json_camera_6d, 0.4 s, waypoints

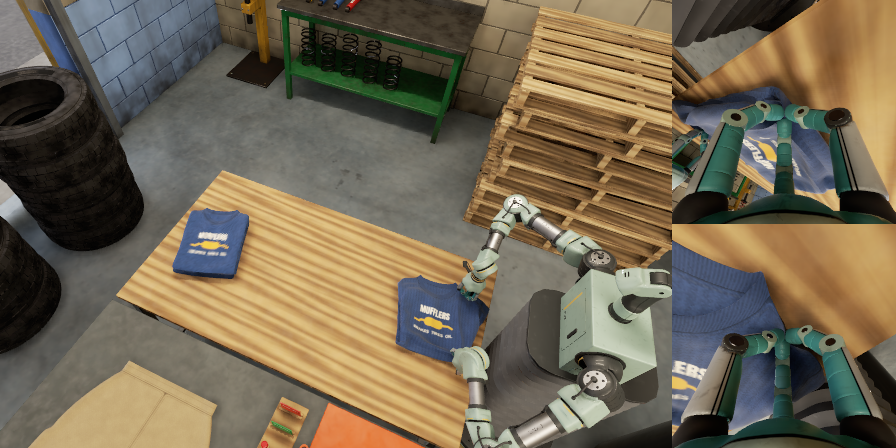R 571 308 1796, -5 61 79, 97 21 -10, 0, tips 0 -7 144, 8 5 144, -5 1 142. L 480 529 1595, 8 31 95, -34 90 -27, 3, tips 0 10 142, 7 -4 142, -8 -4 143. Base. Camera 1604, 4 -60 -80
{"right": {"position": [0.571, 0.308, 1.796], "rotation": [0.228, -0.767, 0.599, 0.972, 0.210, -0.102], "gripper": 0.000, "thumb": [0.000, -0.007, 0.144], "index": [0.008, 0.005, 0.144], "middle": [-0.005, 0.001, 0.142]}, "left": {"position": [0.480, 0.529, 1.595], "rotation": [0.938, 0.300, -0.177, -0.339, 0.901, -0.269], "gripper": 0.003, "thumb": [0.000, 0.010, 0.142], "index": [0.007, -0.004, 0.142], "middle": [-0.008, -0.004, 0.143]}, "base": [0.000, 0.000, 0.000]}

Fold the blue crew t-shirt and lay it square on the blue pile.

{"right": {"position": [0.567, 0.299, 1.784], "rotation": [0.218, -0.770, 0.599, 0.975, 0.200, -0.098], "gripper": 0.036, "thumb": [0.000, 0.020, 0.123], "index": [-0.025, -0.015, 0.111], "middle": [0.026, -0.015, 0.112]}, "left": {"position": [0.479, 0.530, 1.595], "rotation": [0.938, 0.297, -0.180, -0.337, 0.904, -0.265], "gripper": 0.027, "thumb": [0.000, -0.014, 0.126], "index": [-0.022, 0.012, 0.114], "middle": [0.022, 0.013, 0.114]}, "base": [0.000, 0.001, 0.000]}
